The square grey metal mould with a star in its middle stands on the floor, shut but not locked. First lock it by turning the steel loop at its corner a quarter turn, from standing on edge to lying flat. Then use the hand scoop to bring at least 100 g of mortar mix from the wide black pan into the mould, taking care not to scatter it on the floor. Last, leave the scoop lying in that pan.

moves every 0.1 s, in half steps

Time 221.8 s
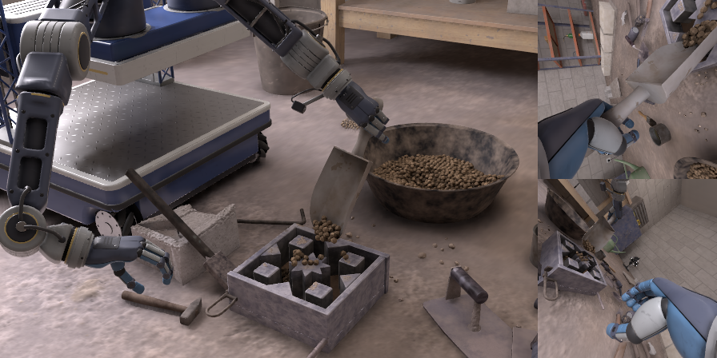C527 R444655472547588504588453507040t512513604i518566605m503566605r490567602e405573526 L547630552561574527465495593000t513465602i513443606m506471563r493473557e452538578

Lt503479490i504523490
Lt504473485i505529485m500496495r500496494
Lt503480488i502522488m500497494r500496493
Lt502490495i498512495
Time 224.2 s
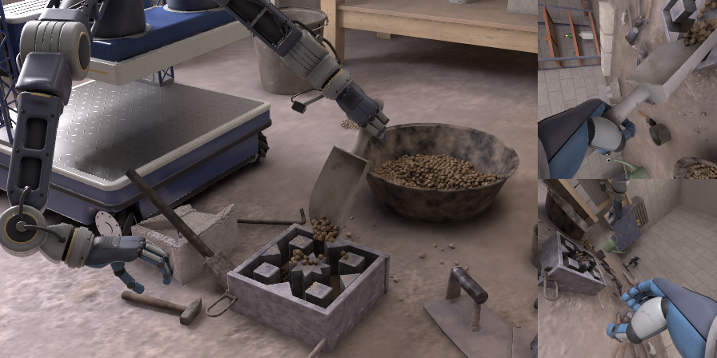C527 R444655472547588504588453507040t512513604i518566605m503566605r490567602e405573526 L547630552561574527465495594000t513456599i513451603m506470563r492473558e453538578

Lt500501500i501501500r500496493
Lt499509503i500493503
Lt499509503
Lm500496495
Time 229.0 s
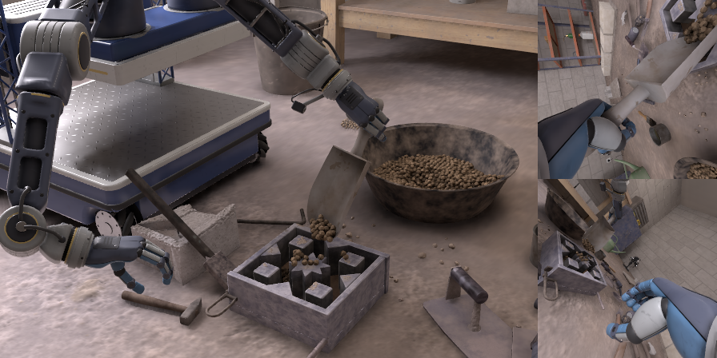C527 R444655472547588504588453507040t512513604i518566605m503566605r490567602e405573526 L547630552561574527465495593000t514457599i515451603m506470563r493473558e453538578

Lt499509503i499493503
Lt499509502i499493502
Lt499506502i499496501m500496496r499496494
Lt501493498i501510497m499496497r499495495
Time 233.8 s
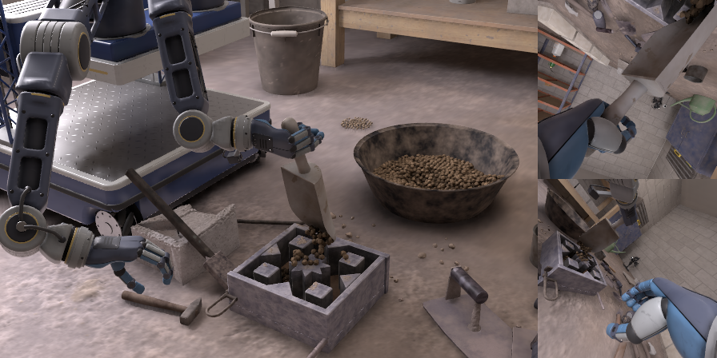C527 R444655472547588504588453507040t512513604i518566605m503566605r490567602e405573526 L514617529587487548450479584000t514458599i515450604m506470561r493472558e447553577

L481504488507500489500i499494502m500496497
L480504486509500488500t501491496i502512495m500495498
L480506486509502488500t503477489i504526488m499496498r499496494
L480506486506502487500t504473486i505528485m499497497
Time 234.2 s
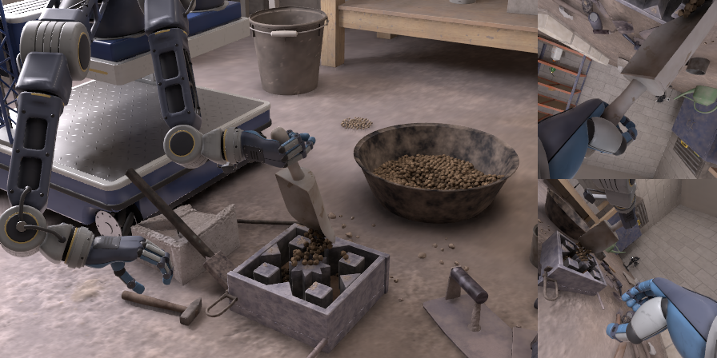C527 R444655472547588504588453507040t512513604i518566605m503566605r490567602e405573526 L510618525585476546448478583000t513458598i514452603m506470561r493472558e445562578

L481508488506500487500t502484491i503517491m500498496
L484508488507500489500t502493496i503510496m500498495
L487506489508500491500t501501500i501501500
L489502493505500493500t500509503i500493503m500498495
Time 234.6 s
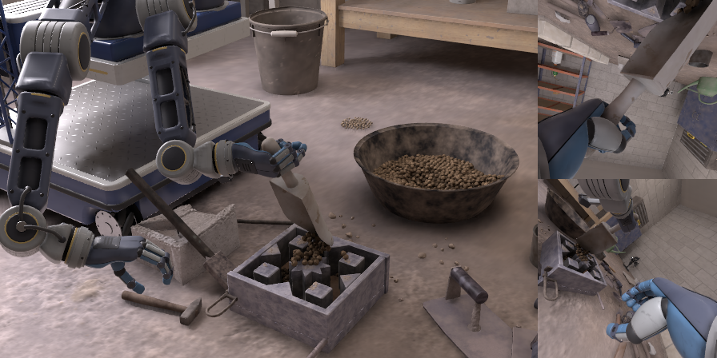C527 R444655472547588504588453507040t512513604i518566605m503566605r490567602e405573526 L506620522583466545447478582000t514457598i515451603m506470561r492472558e445572580

Lt499510503i498492503m500497496
Lm500496498
Lt501491496i501512495
L500498500t503477489i504526488m499496498
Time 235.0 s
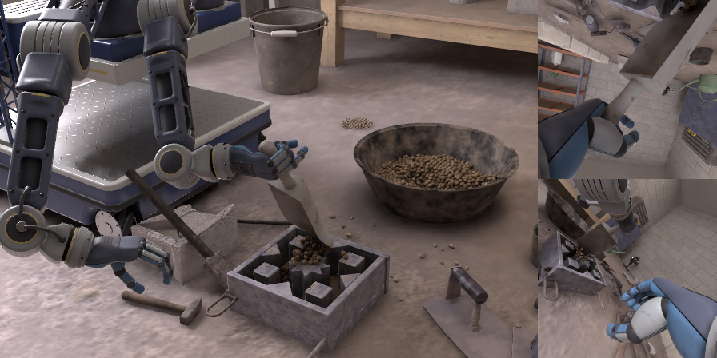C527 R444655472547588504588453507040t512513604i518566605m503566605r490567602e405573526 L505620522582465545446478581000t513464600i514446605m506470561r492472558e445574581

Lt504473486i505528485
Lt503484491i504517491m499497496
Lt501493496i502509496m500498495
Lt500501500i501501500
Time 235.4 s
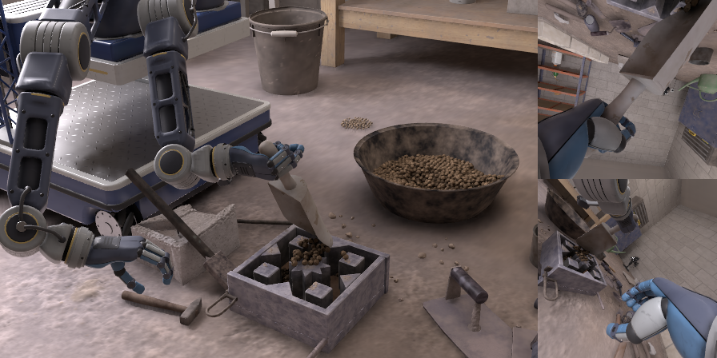C527 R444655472547588504588453507040t512513604i518566605m503566605r490567602e405573526 L505621522582465545446478581000t514456598i513451603m506470561r492472558e445574581

Lt499509503i500493503m500498495
Lt499510503i499492503m500497496
Lt499507502i499496502m500496498
Lt501490496i502513495
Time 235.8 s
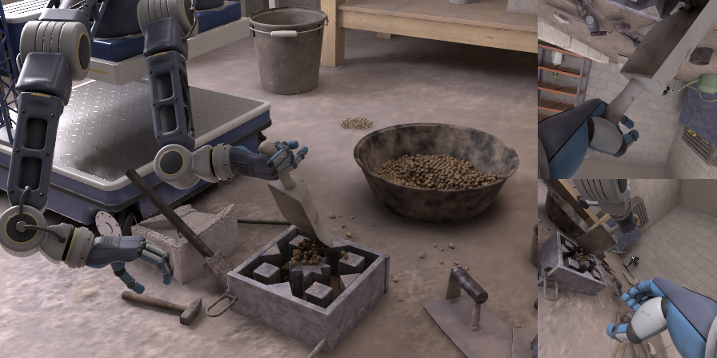C527 R444655472547588504588453507040t512513604i518566605m503566605r490567602e405573526 L505621522582465545446478582000t513465601i513443606m506470560r492472558e445574581

Lt504476488i505527487m499496498
Lt504474486i505527485
Lt502485492i503516492m500498496
Lt501494497i502509497m500498495
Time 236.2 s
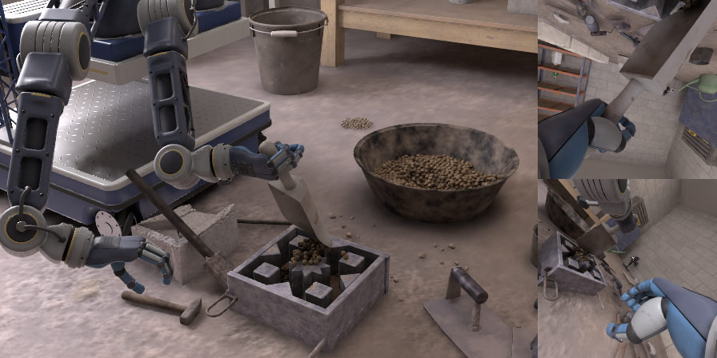C527 R444655472547588504588453507040t512513604i518566605m503566605r490567602e405573526 L505621522582465545446478582000t514456598i514451603m506470561r492472558e445574581

Lt500502500i500501500
Lt499510503i498492503
Lt499510503m500497496
Lt500504502i500497501m499496498
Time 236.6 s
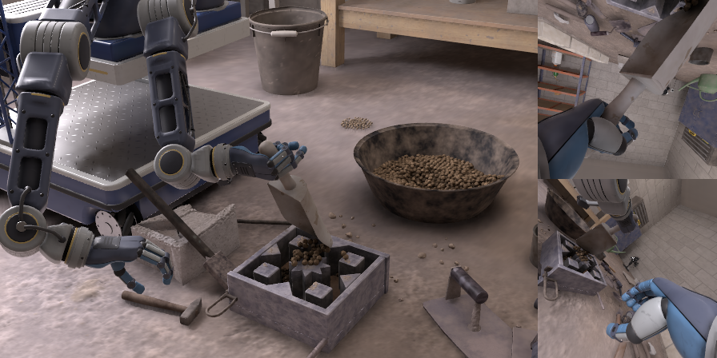C527 R444655472547588504588453507040t512513604i518566605m503566605r490567602e405573526 L505621522582465545446478582000t513463601i514444606m506471560r492472558e445574581

Lt501487495i502515494m499496499
Lt504475487i505527486
Lt504475486i505526486m500497497
Lt502485492i503516492m500498495
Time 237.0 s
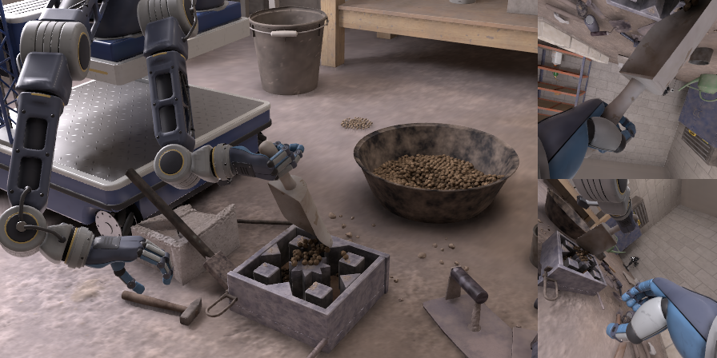C527 R444655472547588504588453507040t512513604i518566605m503566605r490567602e405573526 L505621522582465545446478582000t514456598i514451603m506470561r492472558e445574581

Lt501494497i502508497
Lt500502500i501500500m500498495
Lt499510503i499492503m500498495
Lm500497496
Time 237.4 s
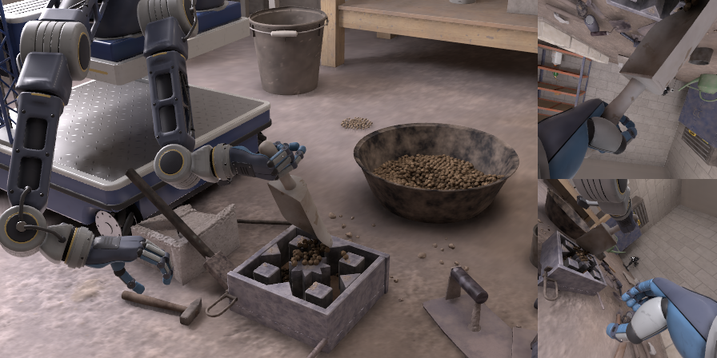C527 R444655472547588504588453507040t512513604i518566605m503566605r490567602e405573526 L505621522582465545446478582000t513461600i514446605m506471560r492472558e445574581

Lt499505502i499497501m500496498
Lt502489495i502514494
Lt504476488i505527487
Lt504475486i505526486
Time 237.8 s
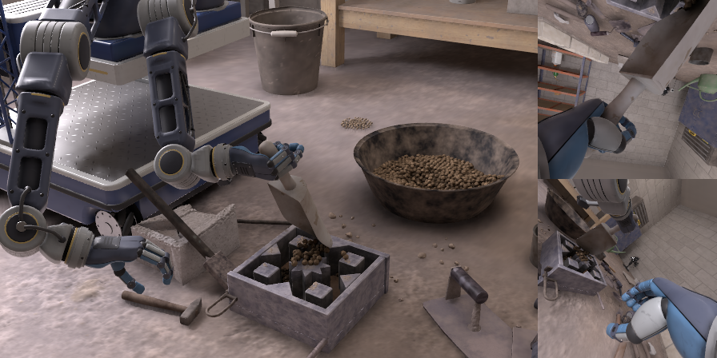C527 R444655472547588504588453507040t512513604i518566605m503566605r490567602e405573526 L505621522582465545446478581000t514457599i514451603m506470561r492472558e445574581

Lt503482490i504519491m499497496
Lt502491495i503511495m500498495
Lt500499499i501504499
Lt499508502i500495502m500498495
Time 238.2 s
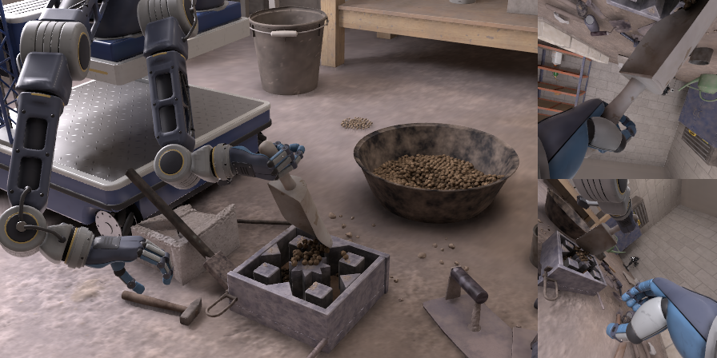C527 R444655472547588504588453507040t512513604i518566605m503566605r490567602e405573526 L505621522582465545446478582000t514457599i515450603m506470561r492472558e445574581

Lt499510503i499492503
Li499494502m499497497
Lt501494498i501508497m499496499
Lt503479490i504523490
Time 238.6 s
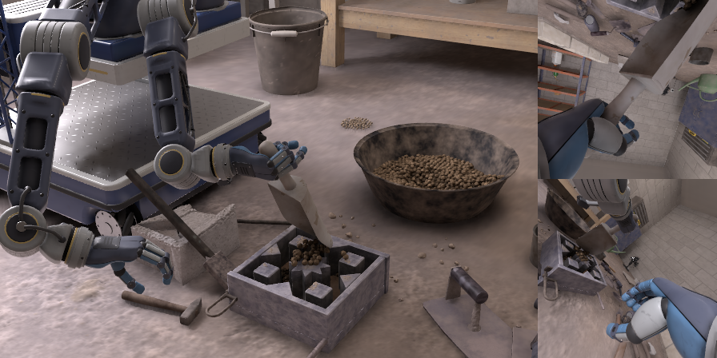C527 R444655472547588504588453507040t512513604i518566605m503566605r490567602e405573526 L505621522582465545446478582000t514461600i515449604m506470561r492472558e445574581

Lt504473485i505528485m500496497
Lt502482490i500519490m500497496
Lt502493496i497507497m500498495
Lt503500500i499500501
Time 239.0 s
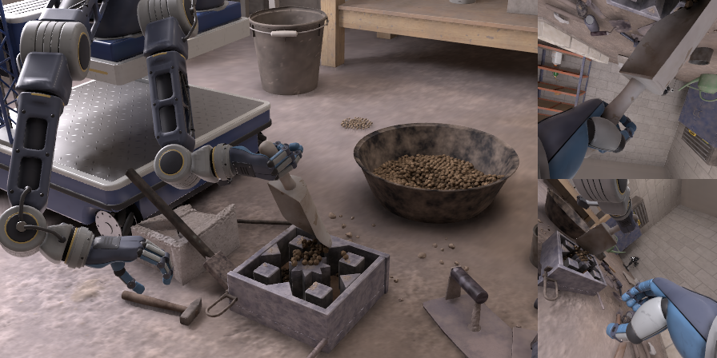C527 R444655472547588504588453507040t512513604i518566605m503566605r490567602e405573526 L505621522582465545446478582000t511455598i516454602m505470561r492472558e445574581

Lt502508503i499492504
Lt501510503i498490503
Lt500509503m500497497
Lt500501500i499501499m500496499
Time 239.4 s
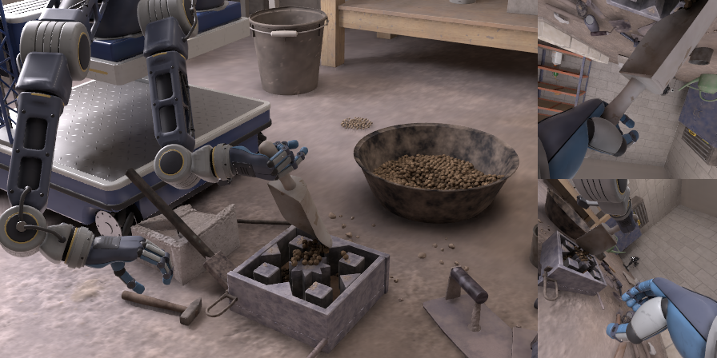C527 R444655472547588504588453507040t512513604i518566605m503566605r490567602e405573526 L505621522582465545446478582000t512465601i515443606m506470561r492472558e445574581

Lt502485494i502517494
Lt504474486i504528486m500496498
Lt504476487i504524487m500497497
Lt503487493i502515493m500498495
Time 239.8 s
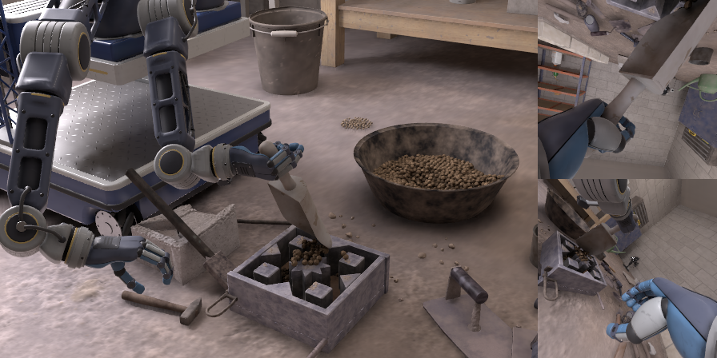C527 R444655472547588504588453507040t512513604i518566605m503566605r490567602e405573526 L505621522582465545446478582000t511456598i514452603m506470561r492472558e445574581

Lt503495497i503507497
Lt501503501i499499501
Lt499510503i494490503m500498495
Lm500497496
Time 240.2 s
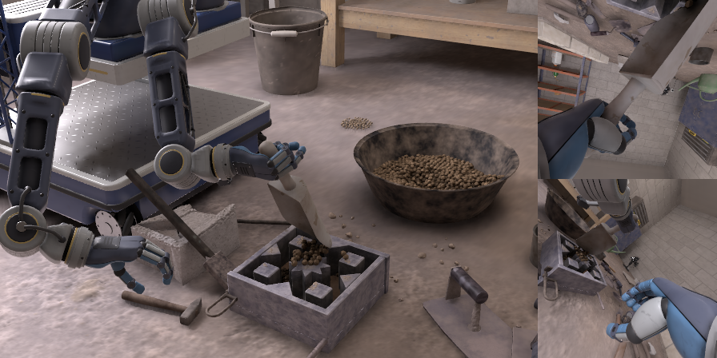C527 R444655472547588504588453507040t512513604i518566605m503566605r490567602e405573526 L505621522582465545446478582000t512462600i515447605m506470560r492472558e445574581

Lt500505502m499496498
Lt501492498i501510497m499496499
Lt503478490i503523490
L501496502t505473485i505528485m500497497
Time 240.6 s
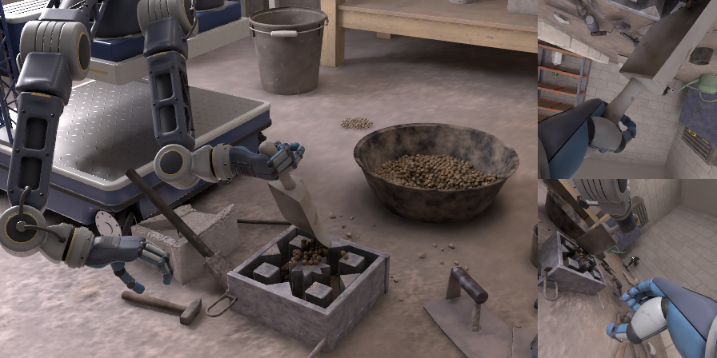C527 R444655472547588504588453507040t512513604i518566605m503566605r490567602e405573526 L505621522582465545446478582000t513456599i517452603m506470561r492472558e445574581

L502496503t503481489i502520489m500498496
L505494504500502500500t502491495i500511495m500498495
L506494506499502498500t503499499i501503500
L506492506499502498500t502507502i500494503
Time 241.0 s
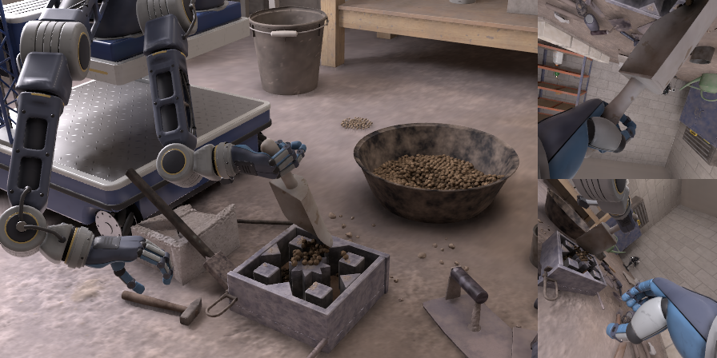C527 R444655472547588504588453507040t512513604i518566605m503566605r490567602e405573526 L506620522582464544447479582000t512457599i516451604m506470561r492472558e444573580

L508494507499502498500t500509503i498491503
L508492507499504498500i499493502m500497497
L507494508t501500500i500502499m500496498
L505494504t502485493i502518493m500496499
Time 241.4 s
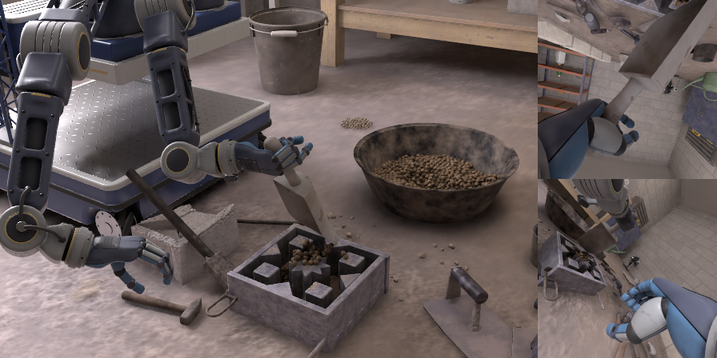C527 R444655472547588504588453507040t512513604i518566605m503566605r490567602e405573526 L508619524583464542449479583000t512463601i515446605m506470561r492472558e444570580

L504496502t504474486i504528486m500496498
Lt504477487i504524487m499497497
Lt503486493i502515493m500498495
Lt503495497i503507497m500498495
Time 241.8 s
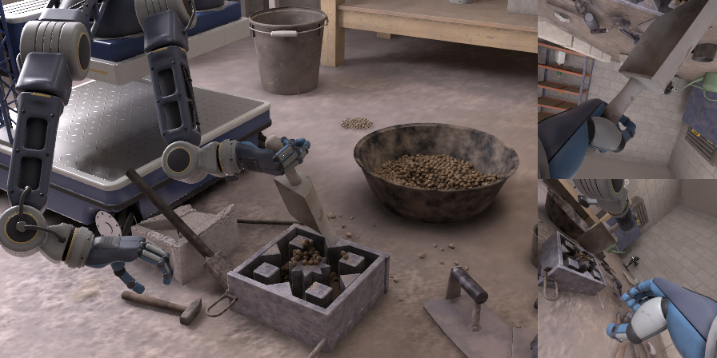C527 R444655472547588504588453507040t512513604i518566605m503566605r490567602e405573526 L508619524583464542449479583000t512456599i518453603m506470561r492472558e444570579

Lt502502501i500499501
Lt500510503i496490503m500498495
Lm500497496
Lt499505502i498495501m499496498
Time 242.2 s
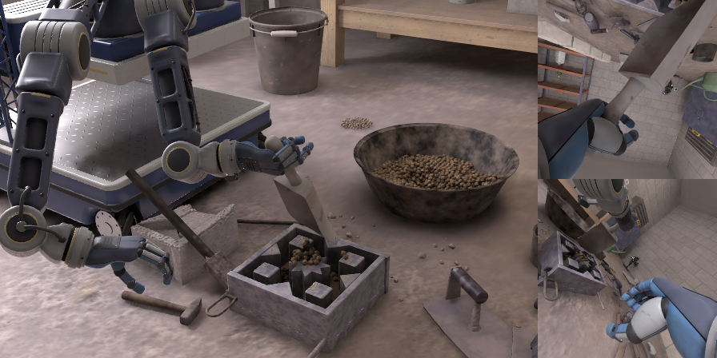C527 R444655472547588504588453507040t512513604i518566605m503566605r490567602e405573526 L508619524583464542449479583000t512464601i515444606m506470560r492472558e444570579

Lt501490496i501512496m499496499
Lt503477489i503525489
Lt504474485i504528485m500497497
Lt503482490i504519491m500498496
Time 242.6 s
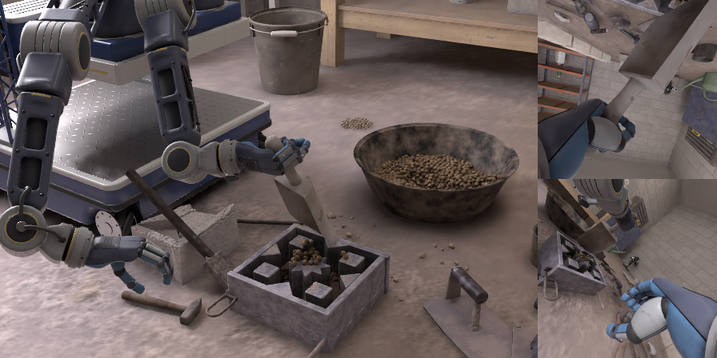C527 R444655472547588504588453507040t512513604i518566605m503566605r490567602e405573526 L508619524583464542449479583000t512456599i514452603m506470561r492472558e444570579

Lt502491495i503511495m500498495
Lt502499499i502503499
Lt500507502i500494502m500498495
Lt500509503i499492503m500498496
Li499494502m500497497
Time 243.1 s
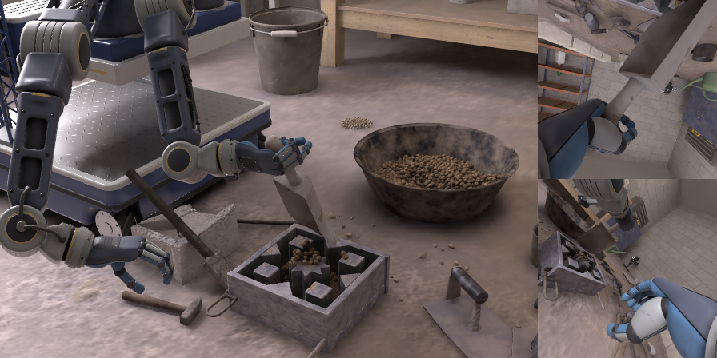C527 R444655472547588504588453507040t512513604i518566605m503566605r490567602e405573526 L508619524583464542449479583000t513460600i515448605m506470560r492472558e444570579

Lt500497499i500505498m500496499
Lt503482492i503520492
Lt505472484i505529484m499496498
Lt504478487i503522488m499497497
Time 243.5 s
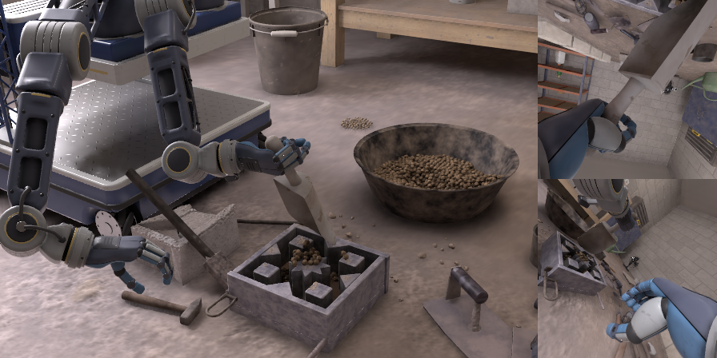C527 R444655472547588504588453507040t512513604i518566605m503566605r490567602e405573526 L508619524583464542449479583000t513457599i517452603m506470561r492472558e444570579

Lt503488494i501513494m500498495
Lt503497498i502505499
Lt502504501i500497502
Lt500510503i496491503m500498495
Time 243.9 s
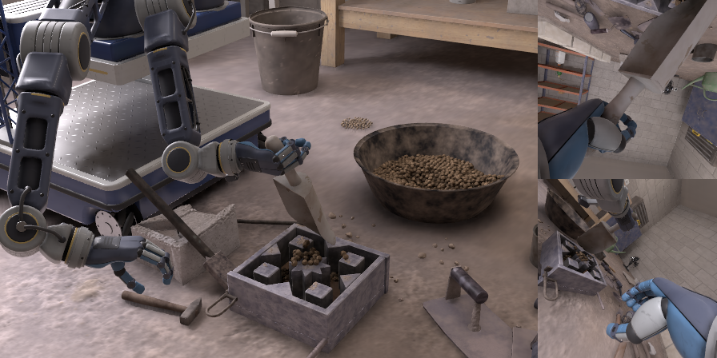C527 R444655472547588504588453507040t512513604i518566605m503566605r490567602e405573526 L508619524583464542449479583000t513458599i517451604m506470561r492472558e444570579

Lm500497497
Lt500504501i499497500m500496498
Lt502488495i502514494m499496499
Lt503475487i504527487m499496498
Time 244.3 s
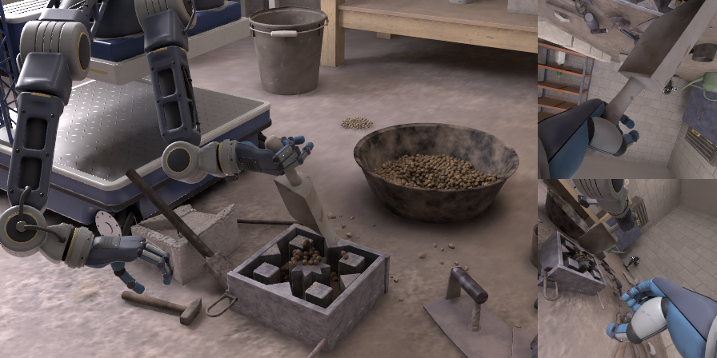C527 R444655472547588504588453507040t512513604i518566605m503566605r490567602e405573526 L508619524583464542449479583000t513464601i514445605m506470561r492472558e444570579

Lt504475486i504526486m500497497
Lt503484492i503517492m500498495
Lt502493497i502509497
Lt501501500i501501500
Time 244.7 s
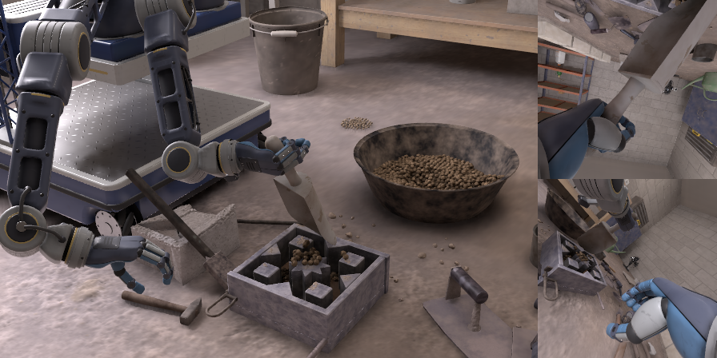C527 R444655472547588504588453507040t512513604i518566605m503566605r490567602e405573526 L508619524583464542449479583000t512457599i513451603m506470561r492472558e444570579

Lt500509503i500493503
Li500492503
Lt500505501i500496501m500497498
Lt502489495i502513495m500496499
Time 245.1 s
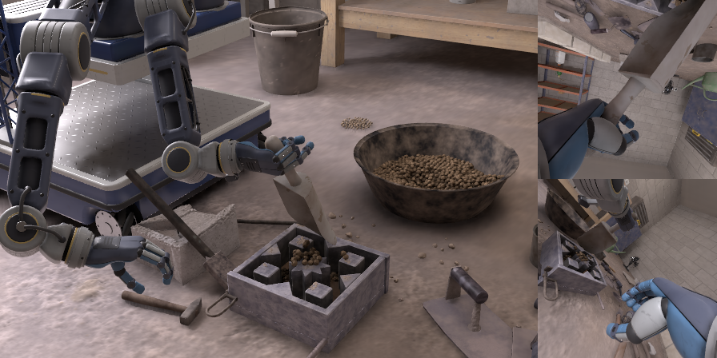C527 R444655472547588504588453507040t512513604i518566605m503566605r490567602e405573526 L508619524583464542449479583000t512464601i514444606m506470561r492472558e444570579

Lt504476487i505526487m500496498
Lt504475486i504526486
Lt503485492i504517492m500498495
Lt501494497i502509497
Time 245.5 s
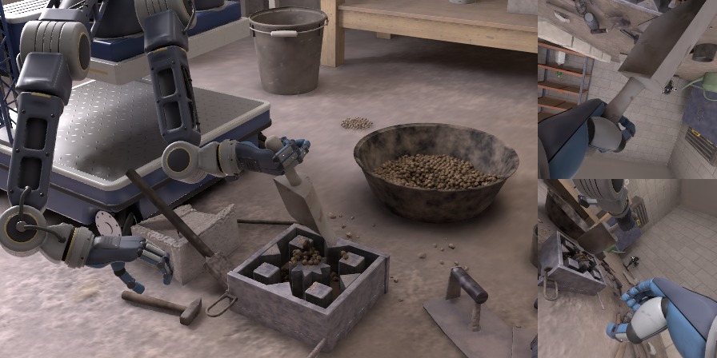C527 R444655472547588504588453507040t512513604i518566605m503566605r490567602e405573526 L508619524583464542449479583000t513456598i514451603m506470561r492472558e444570579

Lt500502500i501501500
Lt499510503i500493503
Li500492503
Lt500505502i500496501m499496498
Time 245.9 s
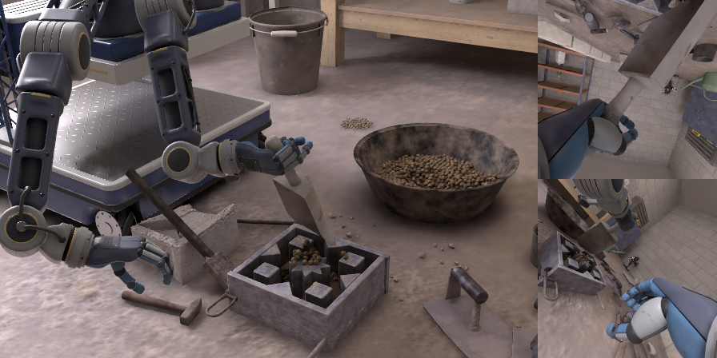C527 R444655472547588504588453507040t512513604i518566605m503566605r490567602e405573526 L508619524583464542449479583000t513463601i514445606m506470560r492472558e444570579

Lt502488496i502514495
Lt504476488i504527487
Lt504475485i504526485m500497497
Lt502484491i503517491m500498496
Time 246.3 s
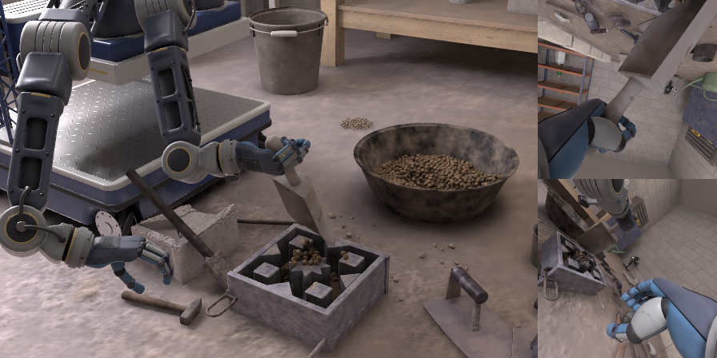C527 R444655472547588504588453507040t512513604i518566605m503566605r490567602e405573526 L508619524583464542449479583000t513456599i514451603m506470561r492472558e444570579

Lt501493496i502509496m500498495
Lt500502500i501501500
Lt500510503i500493503m500498495
Li499493503m500497496
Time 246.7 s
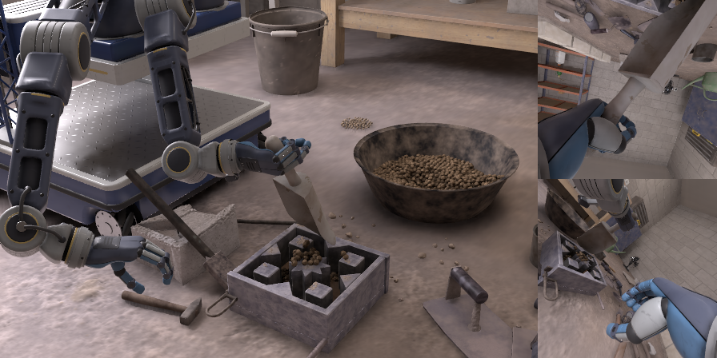C527 R444655472547588504588453507040t512513604i518566605m503566605r490567602e405573526 L508619524583464542449479583000t513459599i514449604m506470560r492472558e444570579

Lt500505502i500496501m500496498
Lt501489496i502514495
Lt503476488i504526487
Lt504475486i505526486
